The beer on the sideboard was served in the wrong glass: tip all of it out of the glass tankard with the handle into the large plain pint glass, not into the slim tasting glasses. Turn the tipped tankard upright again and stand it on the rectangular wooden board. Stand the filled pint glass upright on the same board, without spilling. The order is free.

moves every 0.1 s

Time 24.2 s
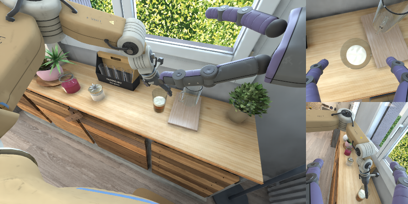C547 R517517300424520562554465577126t500426646i500574647e617527255 L506599367525589538584500446114t500566646i500435647e441514329

L491496488496498503500
L496498494498499502500
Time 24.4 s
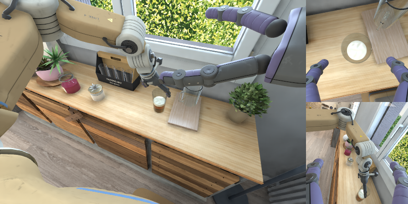C547 R517517300424520562554465577126t500426646i500574647e617527255 L505598365523590536585500447114t500566646i500435647e440512329

hold
hold
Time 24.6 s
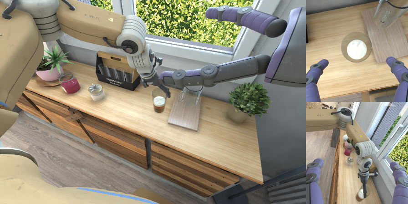C547 R517517300424520562554465577126t500426646i500574647e617527255 L505598365523590536585500447114t500566646i500435647e441512329

hold
hold
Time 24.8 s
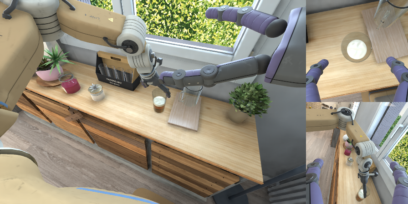C547 R517517300424520562554465577126t500426646i500574647e617527255 L505598365522591536585500447114t500566646i500435647e441512329

hold
L501499499
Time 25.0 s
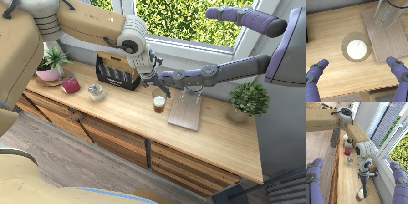C547 R517517300424520562554465577126t500426646i500574647e617527255 L505598365522591536585500447114t500566646i500435647e441512329

hold
hold
